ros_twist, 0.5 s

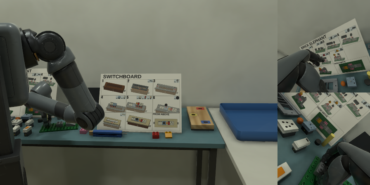R 490 -188 796, -1 0 -100, 98 -20 -1, 26, tips 17 25 123, 25 69 125, 6 67 124, -14 43 56. L 604 -59 1044, 0 0 -100, -100 0 0, 96, tips 17 13 122, 29 -106 123, 6 -107 125, -18 -107 121. Base. Camera -830 -177 1286, 89 -36 -27, -38 -92 -3

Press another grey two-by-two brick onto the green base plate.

right_twist: {linear: {x: -0.002, y: -0.002, z: -0.013}, angular: {x: 0.00, y: 0.00, z: 0.06}}
right_gripper: {position: 0.011}
right_thumb: {thumb_x: 0.000, thumb_y: 0.000, thumb_z: 0.000}
right_index: {index_x: 0.000, index_y: 0.000, index_z: 0.000}
right_middle: {middle_x: 0.000, middle_y: 0.000, middle_z: 0.000}
right_ring: {ring_x: 0.000, ring_y: 0.000, ring_z: 0.000}
left_twist: {linear: {x: 0.000, y: 0.000, z: 0.000}, angular: {x: 0.00, y: 0.00, z: 0.00}}
left_gripper: {position: 0.096}
left_thumb: {thumb_x: 0.000, thumb_y: 0.000, thumb_z: 0.000}
left_index: {index_x: 0.000, index_y: 0.000, index_z: 0.000}
left_middle: {middle_x: 0.000, middle_y: 0.000, middle_z: 0.000}
left_ring: {ring_x: 0.000, ring_y: 0.000, ring_z: 0.000}
cmd_vel: {linear: {x: 0.000, y: 0.000}, angular: {z: 0.000}}
